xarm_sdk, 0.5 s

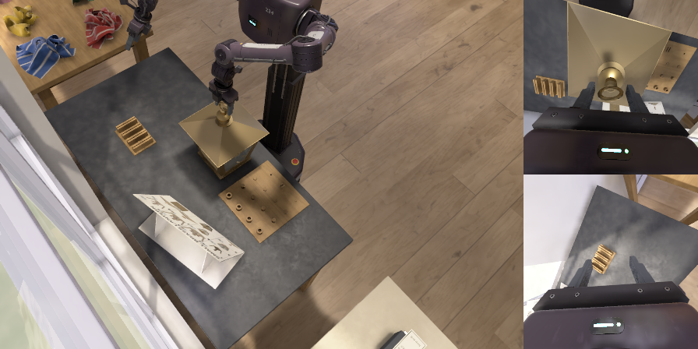R 452 -422 394, 42 -21 -88, -86 -40 -31, 69. L 429 61 369, 0 0 -100, 5 100 0, 57. Base. Camera 1183 762 1725, -40 -26 -88, -64 77 7
right.set_servo_cartesian([452.1, -422.5, 394.0, -160.8, -20.7, -71.8])
right.set_gripper_position(530)
left.set_servo_cartesian([428.9, 61.5, 368.8, -179.8, 0.1, 177.4])
left.set_gripper_position(441)
base.move(0.0, 0.0, 0.0)

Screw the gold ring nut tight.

right.set_servo_cartesian([452.0, -421.9, 394.2, -160.9, -20.8, -71.8])
left.set_servo_cartesian([430.1, 61.8, 368.3, -179.9, 0.0, 241.6])
base.move(0.1, -0.1, 0.0)
